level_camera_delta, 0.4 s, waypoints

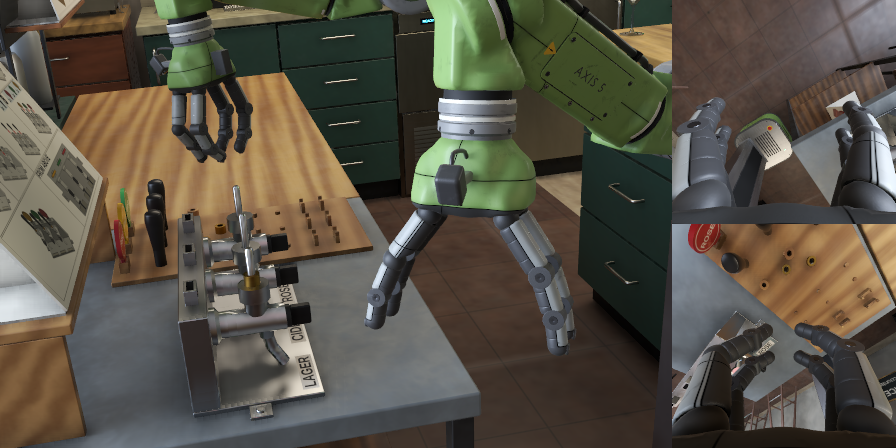R -187 325 1101, 11 99 -3, 57 -4 82, 24, tips 18 -20 146, 18 20 146, -18 19 146, -18 -20 146. L 84 333 588, -8 98 -18, -92 0 39, 126, tips 18 74 147, 18 -74 147, -18 -74 147, -18 74 147. Base. Camera 501, -3 38 92, 100 7 0

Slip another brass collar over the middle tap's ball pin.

R487533577494426492501t500500500i500500500m500498500r500500500 L500500500 B500500500
